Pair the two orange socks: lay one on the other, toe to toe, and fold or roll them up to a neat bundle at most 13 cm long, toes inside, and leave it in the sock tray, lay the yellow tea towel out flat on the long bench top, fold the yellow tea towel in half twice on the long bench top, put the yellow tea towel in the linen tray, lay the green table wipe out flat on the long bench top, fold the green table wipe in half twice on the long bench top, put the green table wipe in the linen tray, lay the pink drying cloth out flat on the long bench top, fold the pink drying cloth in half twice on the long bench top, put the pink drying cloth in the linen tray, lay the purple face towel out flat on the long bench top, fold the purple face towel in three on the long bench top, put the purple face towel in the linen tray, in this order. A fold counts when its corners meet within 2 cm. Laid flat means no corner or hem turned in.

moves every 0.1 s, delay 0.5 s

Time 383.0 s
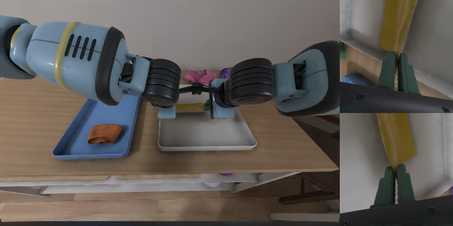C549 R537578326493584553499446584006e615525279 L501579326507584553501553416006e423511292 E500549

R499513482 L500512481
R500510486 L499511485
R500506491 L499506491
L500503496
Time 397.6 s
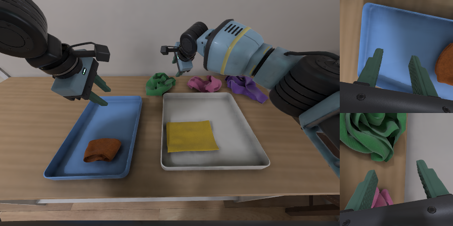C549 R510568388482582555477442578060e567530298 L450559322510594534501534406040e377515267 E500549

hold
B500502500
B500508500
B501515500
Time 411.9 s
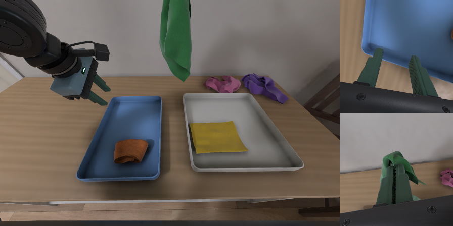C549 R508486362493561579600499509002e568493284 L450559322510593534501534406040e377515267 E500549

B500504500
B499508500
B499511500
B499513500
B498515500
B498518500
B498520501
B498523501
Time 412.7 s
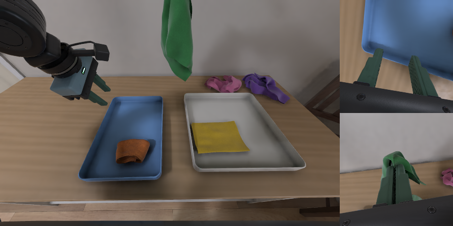C549 R508486362493561579600499509002e568493284 L450559322510594534501534406040e377515267 E500549

B497525500
B497527500
B497529500
B497531500
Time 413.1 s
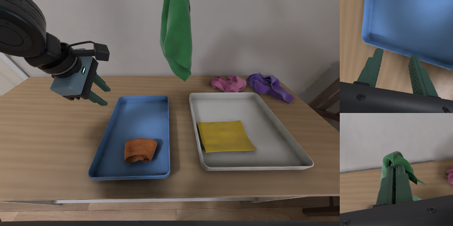C549 R508486362493561579600499509002e568493285 L450559322510593534501534406040e377515267 E500549

B497533500
B497535501
B496536501
B496537500
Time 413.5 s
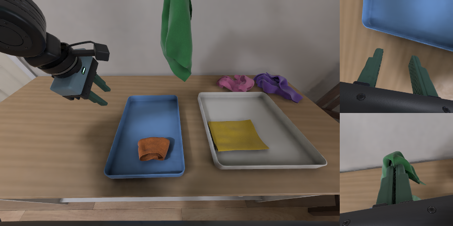C549 R508486362493561579600499509002e567493285 L450559322510593534501534406040e377515267 E500549

B496538500
B496539500
B496539501
B496539501
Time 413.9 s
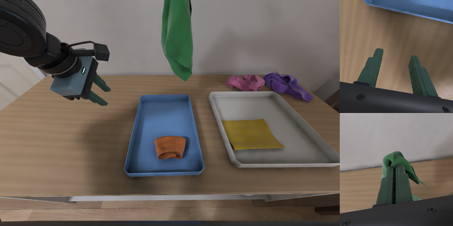C549 R508486362493561579600499509002e570493285 L450559322510594534501534406040e379515267 E500549

B496540501
B496540500
B496540500
B496540500
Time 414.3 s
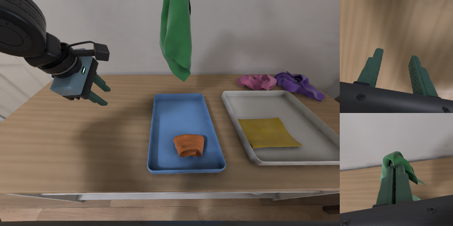C549 R508486362493561579600499509002e570493285 L450559322510593534501534406040e379515267 E500549

B496539501
B496538501
B497537500
B497536500
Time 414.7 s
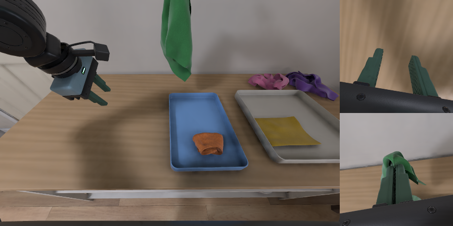C549 R508486362493561579600499509002e570493285 L450559322510593534501534406040e379515267 E500549

B496535500
B496533501
B497532500
B497530500
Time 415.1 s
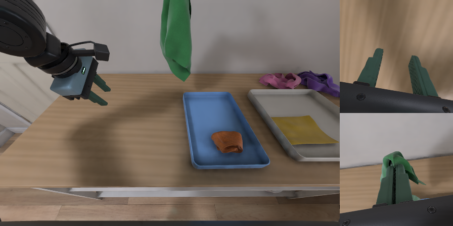C549 R508486362493561579600499509002e568493285 L450559322510593534501534406040e377515267 E500549

B497528500
B498525501
B498523501
B498521500
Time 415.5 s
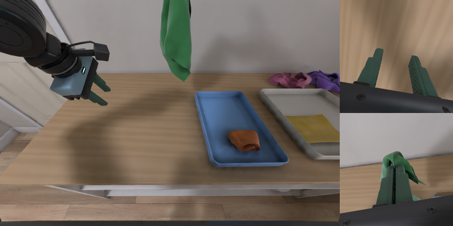C549 R508486362493561579600499509002e569493285 L450559322510593534501534406040e378515267 E500549

B498519500
B498517500
B498514500
B499511500
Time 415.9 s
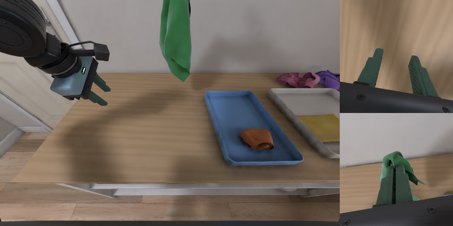C549 R508486362493561579600499509002e568493284 L450559322510593534501534406040e377515267 E500549

B500508500
B500505500
hold
hold
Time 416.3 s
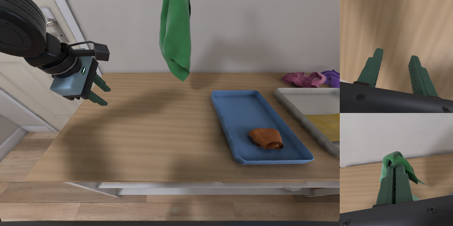C549 R508486362493561579600499509002e568493284 L450559322510593534501534406040e377515267 E500549

hold
hold
hold
hold
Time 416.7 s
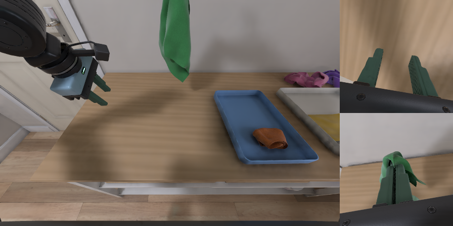C549 R508486362493561579600499509002e568493284 L450559322510593534501534406040e377515267 E500549

hold
hold
hold
E500491
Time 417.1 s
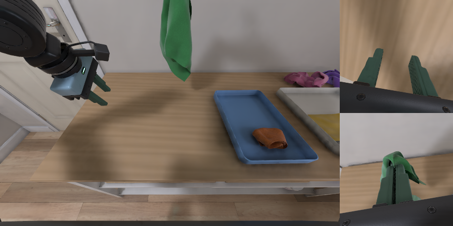C549 R508486362493561579600499509002e568493284 L450559322510593534501534406040e377515267 E500549

E500468
E500444
E500434
E500447
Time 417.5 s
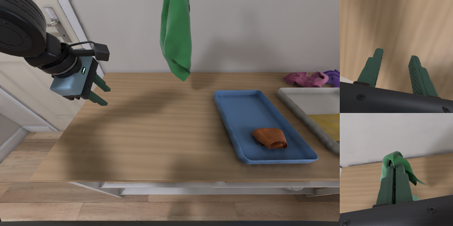C549 R508486362493561579600499509002e568493284 L450559322510593534501534406040e377515267 E500549

hold
hold
hold
hold
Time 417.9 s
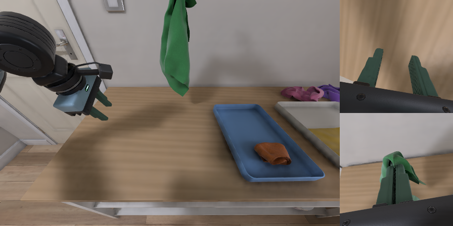C539 R508490360493561579600499509002e568496282 L450562319510593534501534406040e377518264 E500538

hold
hold
hold
hold
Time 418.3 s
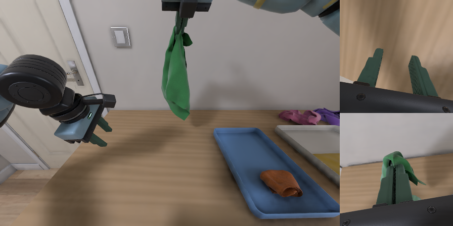C533 R508492359493561579600499509002e568498281 L450565318510593534501534406040e377521263 E500532

hold
hold
hold
hold
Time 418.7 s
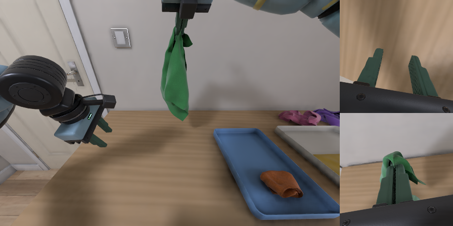C533 R508492359493561579600499509002e568498281 L450565318510593534501534406040e377521263 E500532

hold
hold
hold
L501499501500500496500
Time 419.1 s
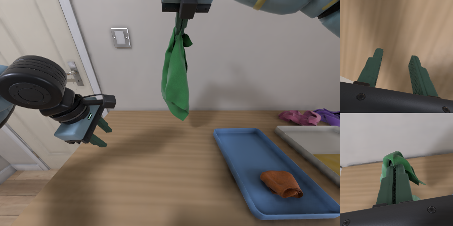C533 R508492359493561579600499509002e568498281 L450565318510593534501534406040e377521263 E500532

L502498503500499491500
L503497505500498486500
L504496506500498484500
L504495507500498483500
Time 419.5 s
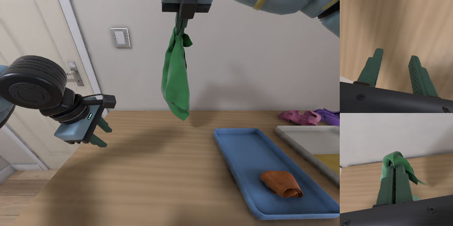C533 R508492359493561579600499509002e568498281 L450565318510593534501534406040e377521263 E500532

L504494508500498482500
L504493509500498482500
L504493509500499482500
L504493509500499483500e493510492
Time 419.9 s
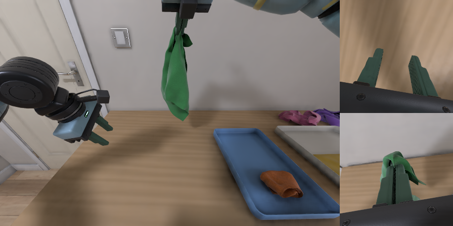C533 R508492359493561579600499509002e568498281 L452563321529589534511533406040e373525260 E500532

L504492510500498483500
L504491511500498482500
L504491511500498482500
L505491511500498483500
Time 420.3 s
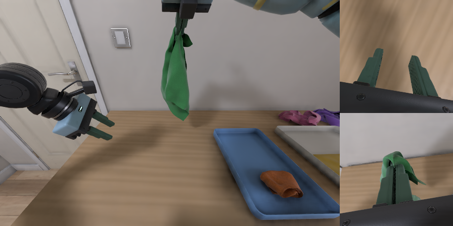C533 R508492359493561579600499509002e568498281 L453560324548581535520529406040e369531256 E500532

L506490511500498483500
L510489513500498482500e500506501
L514488514500498482500
L519488514500498483500
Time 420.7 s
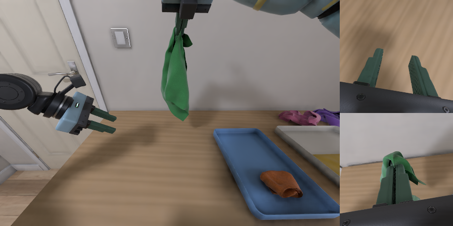C533 R508492359493561579600499509002e568499281 L455557328566566536530522407040e366535254 E500532

L521488515500498483500
L523487516500498482500
L523488515500498483500
L519491512500499487500
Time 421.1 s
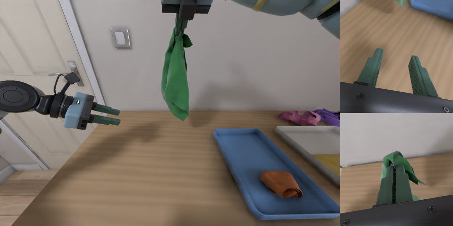C533 R508492359493561579600499509002e568499281 L459553334580547538537513408040e367539255 E500532

L513493509500499491500
L506496504
hold
L500500500
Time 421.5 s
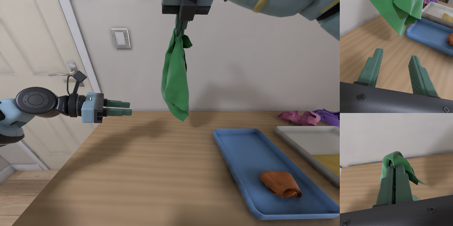C533 R508493359493561579600499509002e568499281 L469547341588525541542502409040e371545261 E500532

hold
hold
hold
R499500492499497500500e505506502 L494503496499500502500
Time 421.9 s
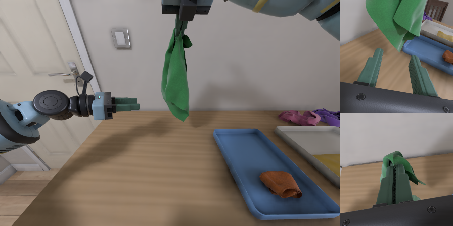C533 R508493359493561579600499509002e568499281 L472545343589518541542499409040e373547263 E500532

R498501483499493499500 L486506493498500505500
R497502475498489499500e518510503 L480508490496499508500e489487485
R496504471497486499500 L477509487495499511500
R495507470497484499500 L475511487494499512500
R494509470497484499500 L475513487493499512500
R494512471496484499500 L478513488493499512500
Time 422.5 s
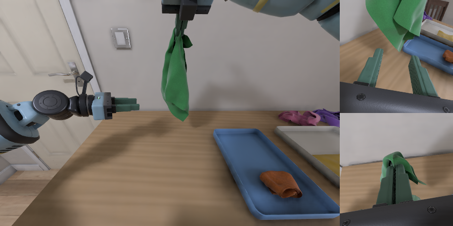C533 R508492357491562578599499512002e570500282 L471546342589521541543499410040e371546261 E500532

R494514472496483498500 L481513489494499513500
R494516475497483498500 L483512489494499513500
R493516478497483499500e514512502 L484511488493499513500
R493516480497483499500 L486511488493499512500
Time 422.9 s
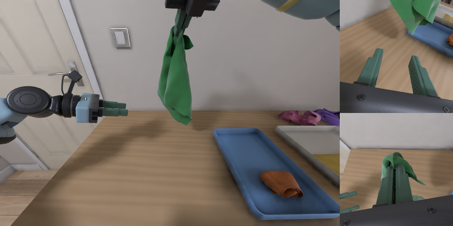C533 R506494344476564573594498533002e579504283 L460550337583537541544499410040e366540254 E500532

R494517482497485499500 L488511488494499512500e500491497
R493520484497490499500 L490511489494500512500
R492524487498495499500 L492510489494500511500
R492529490 L494511490494499510500
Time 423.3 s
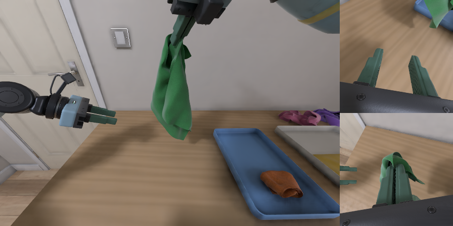C533 R504500333461568562584498555002e586509284 L452556332574556538546499411040e365537251 E500532

R494530494 L496509492495499510500
R497528503500501501500 L498509492495499509500
R499526512500503501500 L499510492496500508500
R500523520501503500500 L499510494496500508500
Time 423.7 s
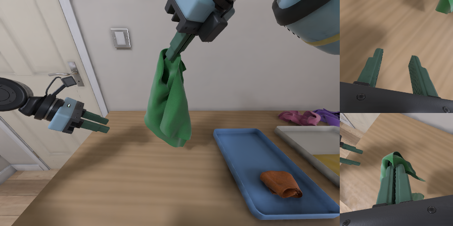C533 R500510325451571551572499570002e589516286 L447561326561573531547498412040e365535250 E500532

R500520525501503500500 L499509495496499507500
R501518527501503501500 L499507496497499506500
R501517527501503501500 L500506496497500506500
R500517526500503500500e497507503 L500505497497500506500e505493506
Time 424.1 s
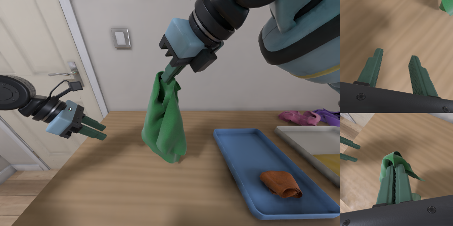C533 R499522326451570552573500568002e590523288 L445565322550582527549499413040e366533252 E500532

R500517525500503500500 L500505498498499505500
R500518524501502501500 L501504498498499504500
R501520523501502501500 L502504498
R502520522501502500500 L502504499499500502500
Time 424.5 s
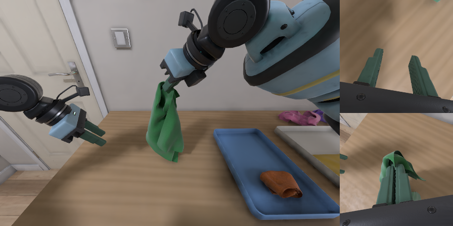C533 R499530335453570554575500566002e590529289 L445568321543587523549499413040e367532254 E500532

R502520522501502500500 L501504499499500502500
R502521523501502501500 L501503499499500502500
R502523523501502501500 L501503499499500502500
R501522522501502501500 L501503499499500502500
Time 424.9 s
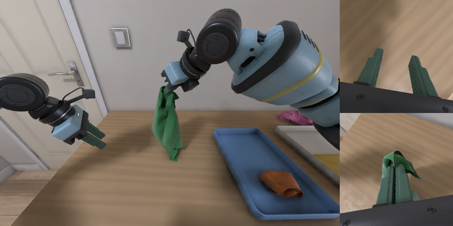C533 R499537346455569556578500563002e588532290 L446570320536591521550500414040e369529256 E500532

R501522522501502500500 L501503499499500502500
R502522522501502500500e495508502 L501502499499500502500
R502522522501502501500 L501502500498500502500
R503522522501502501500 L501501500499500502500
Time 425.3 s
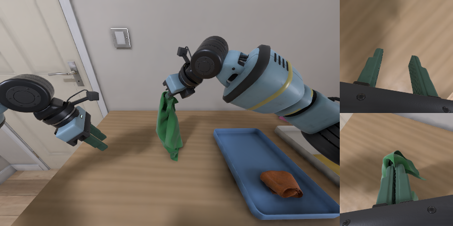C533 R500546356456568558580500560002e587538292 L446572319534592520550500414040e370529258 E500532

R503522522500502500500 L501501500
R501522522500503500500 L501502500500500501500
R500522521 L501502500
R501523521501502500500
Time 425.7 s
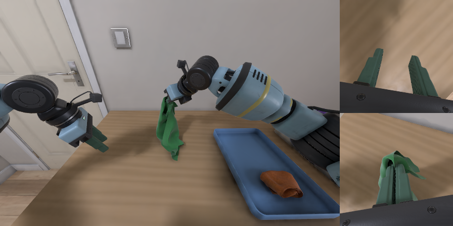C533 R500556365458567560581499558002e584542292 L446572319531593518550500414040e371528259 E500532

R502522520501502500500 L501501500
R501522520500502500500 L501502500
R500521521500502500500 L502502500
R500522522500503500500
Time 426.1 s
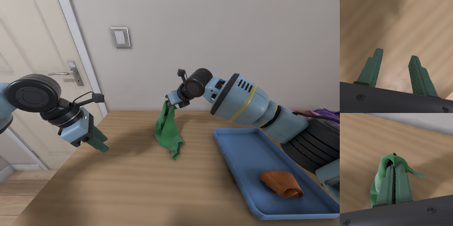C533 R501565375459567562583500555002e580547293 L447573319529594517550500414040e372528260 E500532

R500522522
R500522522500502500500 L500500500
R499522521500502500500 L501501500
R500518517501502500500
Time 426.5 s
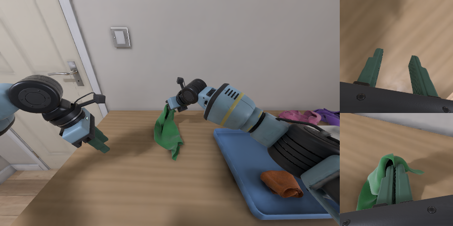C533 R501575384461567563585500553002e573551294 L447574319529594517550500414040e372528260 E500532

R501512511501502500500 L500500500
R501505505
hold
hold
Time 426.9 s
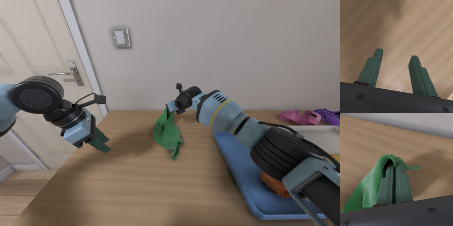C533 R501585394463567564586500551002e561553294 L448574319529594517550500414040e372528260 E500532

R500506502
R500513503500500500515
R500515502500500500512 L500500500
R500511501500500500521
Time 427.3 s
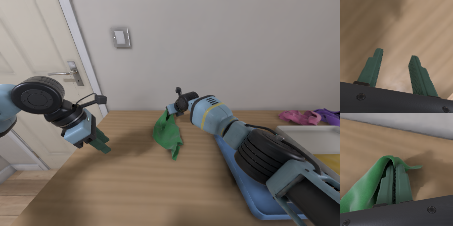C533 R501589397464567565587500549002e556554294 L448574319529594517550500414040e372528260 E500532

R501505499
R501497497500500500515
R503485495
R505475493e523489503
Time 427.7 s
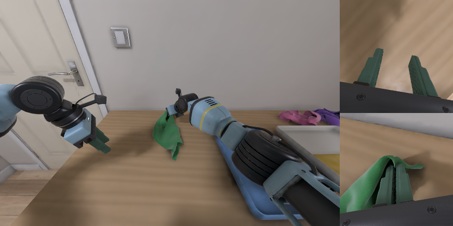C533 R501593398464567565587499549014e553555293 L448574319529594517550500414040e372528260 E500532

R508473492499502499500 L503500503499502501500
R510475491497504499500 L505501506499504503500
R512472487495506499500 L507503509499507505500
R515467481495507498500 L509503512499509506500
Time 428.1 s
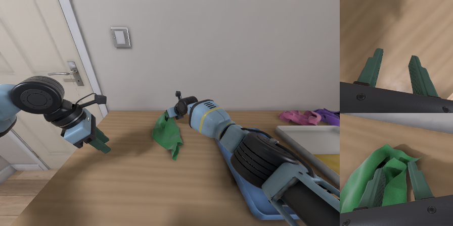C533 R502593398464567565587499549036e557556294 L448574319529594517550500414040e372528260 E500532

R515473472494508497500 L514503515498510506500
R513486465493509497500 L517504518498510506500e527492524
R509497459493508497500e527493497 L516504518498508506500
R507501456493506498500 L515503516499507505500
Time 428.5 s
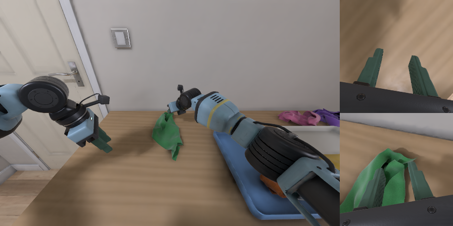C533 R505583394467569565589500545036e566550295 L449575321527595515547501412040e375528264 E500532

R505503454494505498500 L514503514500506504500
R504505453494505499500 L514504513500506504500
R504505454494505499500e518499495 L514504513499506504500
R503505455494505498500 L515504514499506504500
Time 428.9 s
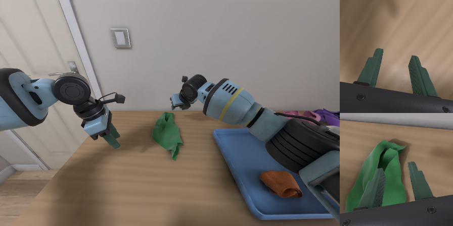C533 R511573381478575562594500534036e578545294 L455576327520598509533502406040e386525274 E500532

R501505455495505498500 L518504517499506504500
R499508454495505499500 L520506519499506505500
R498511456495506499500e504502499 L524508522499507505500
R496516458495506499500 L528510525499508505500
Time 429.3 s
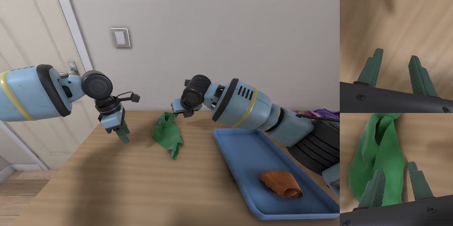C533 R513574359485581556597500525036e588545291 L462578334514599505523502403040e396524281 E500532

R493521461495506499500 L530513527499508505500
R491525464495506500500 L529514527500507505500
R492520473497505500500 L522511521500506504500
R495513483498503500500e495504501 L515506514500504503500
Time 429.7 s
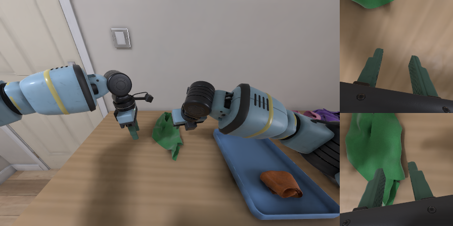C533 R514576342490584553598500519036e591546290 L469580341508600503514502401040e411526288 E500532

R497507491 L507503507
L502501502
hold
hold
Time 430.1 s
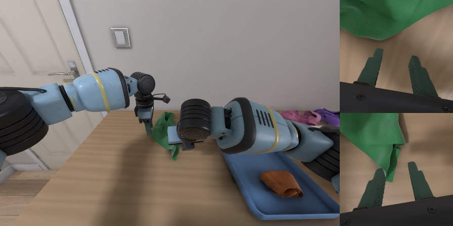C533 R511585325496588548600500510036e589550291 L482585352501600500503500400040e433530294 E500532

R510493500504496500500 L508507500501503500500
R520486499508492501500 L515515499501506500500
R526483499509490502500 L518518498501508500500
R526483500509490502500 L515516499501508500500e510506500
